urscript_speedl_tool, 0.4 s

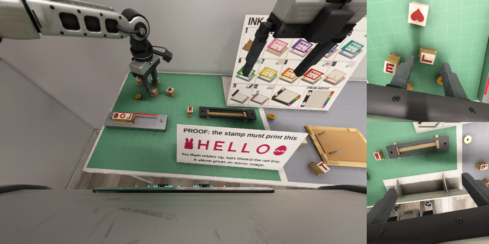R 202 173 241, 0 100 0, 100 0 0, 110. L -132 359 398, 0 100 0, -40 0 -92, 46. Base. Head 0 59. Camera 418, 0 86 52, 100 0 0

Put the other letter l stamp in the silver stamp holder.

speedl(in_tool([0.000, 0.000, 0.000, 0.00, 0.00, 0.00]), a=5) # right
rq_move(0) # right
speedl(in_tool([-0.001, -0.003, 0.005, 0.00, 0.00, 0.00]), a=5) # left
rq_move(148) # left
set_base([0.000, 0.000, 0.000])
set_head([0.00, 0.00])
